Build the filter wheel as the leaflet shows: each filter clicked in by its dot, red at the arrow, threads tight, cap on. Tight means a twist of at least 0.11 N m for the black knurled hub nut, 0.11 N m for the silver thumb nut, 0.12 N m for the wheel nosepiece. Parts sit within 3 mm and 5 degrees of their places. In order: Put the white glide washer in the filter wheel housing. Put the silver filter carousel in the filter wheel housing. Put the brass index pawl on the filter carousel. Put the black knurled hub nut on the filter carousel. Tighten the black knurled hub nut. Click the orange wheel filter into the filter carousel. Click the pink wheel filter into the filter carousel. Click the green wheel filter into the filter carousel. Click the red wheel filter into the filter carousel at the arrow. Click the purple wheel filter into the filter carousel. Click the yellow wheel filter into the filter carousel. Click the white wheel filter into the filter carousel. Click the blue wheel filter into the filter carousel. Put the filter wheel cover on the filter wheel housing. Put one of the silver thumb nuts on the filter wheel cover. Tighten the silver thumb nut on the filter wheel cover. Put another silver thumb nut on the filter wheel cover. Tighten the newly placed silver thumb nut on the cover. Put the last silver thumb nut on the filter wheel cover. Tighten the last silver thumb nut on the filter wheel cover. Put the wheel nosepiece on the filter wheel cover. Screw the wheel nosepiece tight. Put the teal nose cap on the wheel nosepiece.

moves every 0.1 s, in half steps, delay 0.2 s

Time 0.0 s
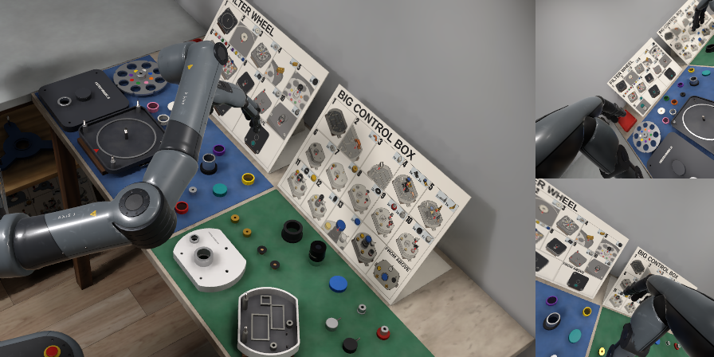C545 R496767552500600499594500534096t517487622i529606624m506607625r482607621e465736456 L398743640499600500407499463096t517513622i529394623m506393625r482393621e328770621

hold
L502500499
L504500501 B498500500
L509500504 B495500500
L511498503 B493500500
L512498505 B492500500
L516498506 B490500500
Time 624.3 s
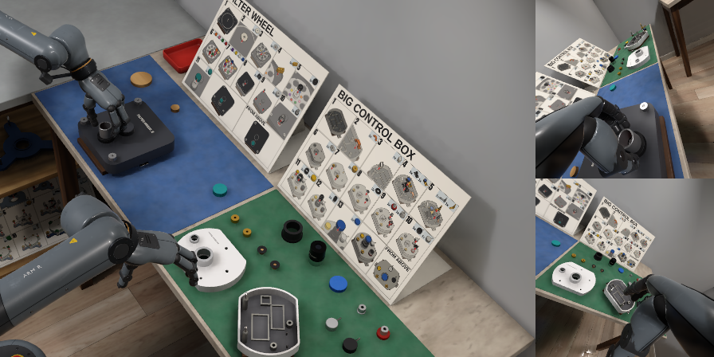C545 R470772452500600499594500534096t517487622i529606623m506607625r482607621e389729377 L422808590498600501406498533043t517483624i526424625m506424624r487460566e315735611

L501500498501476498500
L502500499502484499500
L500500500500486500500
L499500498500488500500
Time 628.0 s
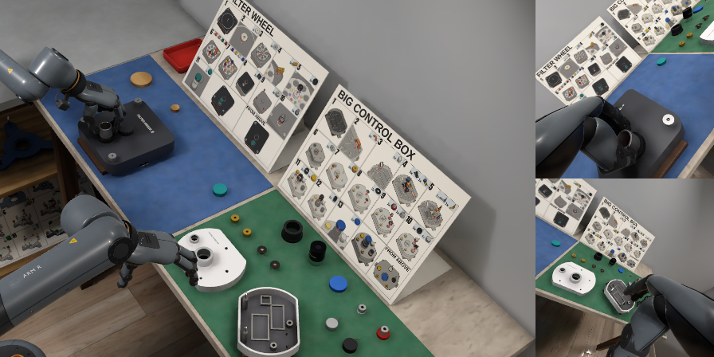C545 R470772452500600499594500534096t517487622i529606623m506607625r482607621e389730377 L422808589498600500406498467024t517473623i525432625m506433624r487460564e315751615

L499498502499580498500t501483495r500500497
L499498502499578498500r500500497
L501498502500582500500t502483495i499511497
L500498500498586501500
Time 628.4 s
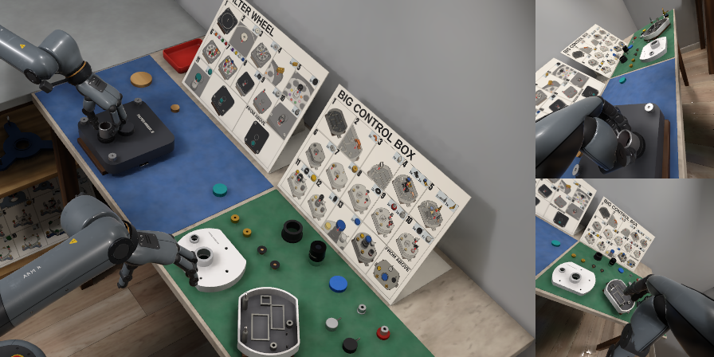C545 R470772452500600499594500534096t517487622i529606623m506607625r482607621e389730377 L421808590499600501404498527024t517473623i525432625m506433624r487460560e313740612

L500498500498590501500r500499499e555592520
L500498500500592500500
L499498498501592502500
L499498498501592502500r500499499
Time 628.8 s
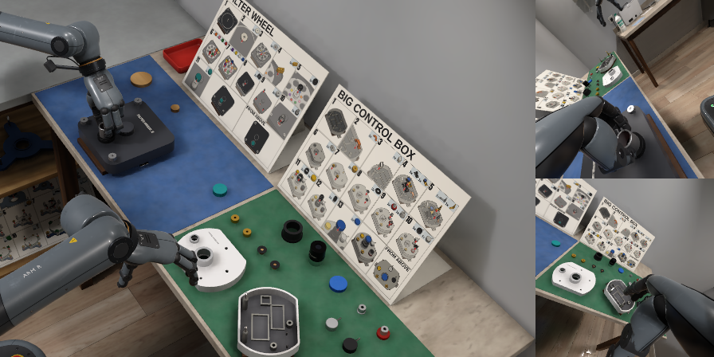C545 R470772452501600499594500534096t517487622i529606623m506607625r482607621e389730377 L422808590500600501440499580024t517473623i525432625m506433624r487459558e320757616

L499498498501594502500
L499498498502592501500
L499498498502592501500r500499499e582500488
L499498498502594501500e574468490
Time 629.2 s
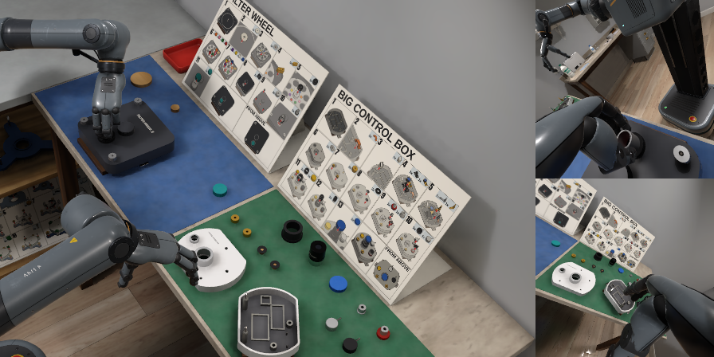C545 R470772452501600499594500534096t517487622i529606623m506607625r482607621e389730377 L422808590501600501504499600023t517473623i525432625m506433624r487458557e338770616

L499498498502594501500e568450491
Re500504500 L499498498502594501500e559448490
L500498500502592499500e551434488
L500498500502588499500e544420486
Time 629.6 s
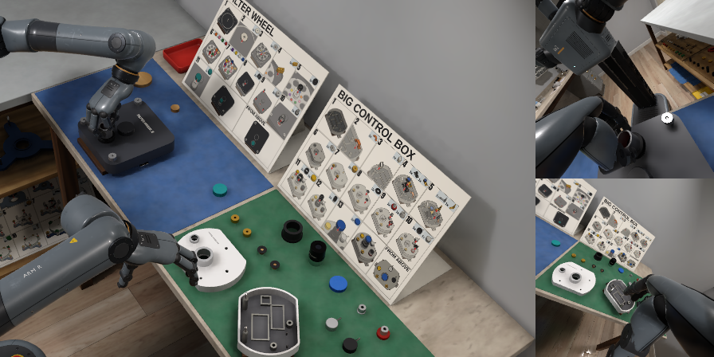C545 R470772452500600499594500534096t517487622i529606623m506607625r482607621e389730377 L423808590502600500567499574023t517473623i525433624m506434623r486457556e354766614

L498496501502576501500e531430485
L498498501502562501500e521448488
L498498501502544501500e512470492
L498498501502526499500e507478494
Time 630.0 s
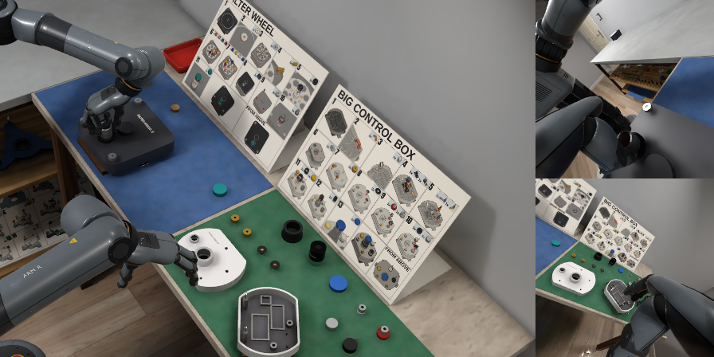C545 R470772452500600499594500534096t517487622i529606623m506607625r482607621e389730377 L423808589501600499598499522023t517473623i525433624m506434623r486457556e363752611

L498498501502512499500e501492498
Lt500487497i499508498m500504499
Lm500505499
Lm500505499
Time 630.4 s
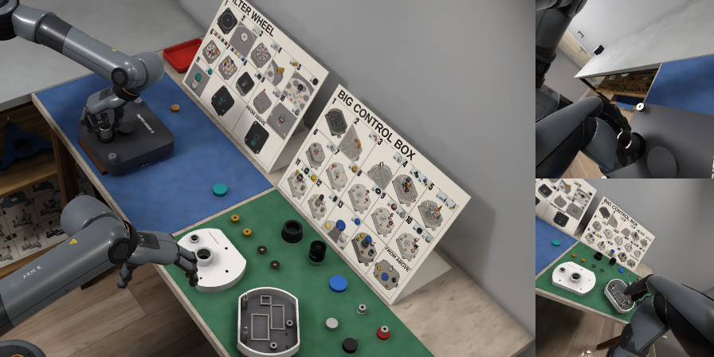C545 R470772452500600499594500534096t517487622i529606623m506607625r482607621e389730377 L423808589501600499600499505024t517473623i525433624m506434623r486457556e364747610

Lt500488497i499507498m500504498
Lt500489498i500506499m500503499
Lt500496499i500502499m500501499
Lt501500500i500499500m500500501
